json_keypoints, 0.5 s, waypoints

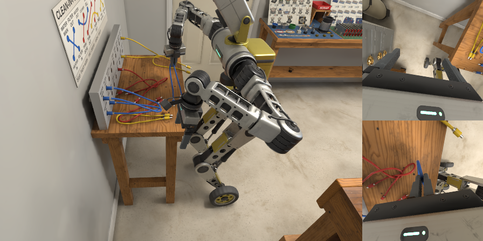R 283 -250 917, 4 -17 -99, -97 -22 0, 7. L 337 380 1012, 20 0 -98, 0 -100 0, 110. Base. Camera 442 920 1590, -14 -71 -69, -99 15 4
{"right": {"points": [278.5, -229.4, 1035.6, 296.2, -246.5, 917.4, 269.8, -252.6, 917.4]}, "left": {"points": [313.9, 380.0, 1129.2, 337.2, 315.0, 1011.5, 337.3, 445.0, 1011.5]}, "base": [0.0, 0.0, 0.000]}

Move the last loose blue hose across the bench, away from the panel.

{"right": {"points": [265.6, -291.0, 964.6, 278.2, -310.1, 846.4, 258.4, -312.8, 846.4]}, "left": {"points": [313.8, 379.7, 1129.3, 337.2, 314.9, 1011.5, 337.3, 444.9, 1011.7]}}
